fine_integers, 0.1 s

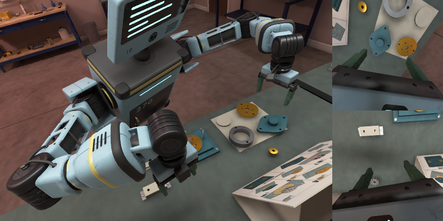R 495 -206 194, 0 0 -100, 17 99 0, 87. L 506 317 163, 0 0 -100, -98 18 0, 110. Base. Camera 701 -333 676, -62 41 -67, 66 73 -16
49535,-20603,19421,-2705,-31295,-40,8693,50560,31660,16281,20171,-24075,-10,11000,0,0,0

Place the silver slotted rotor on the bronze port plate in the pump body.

52616,-23945,17764,-3112,-31261,16,8544,50571,31654,16244,20166,-24088,0,11000,-2,-10,0
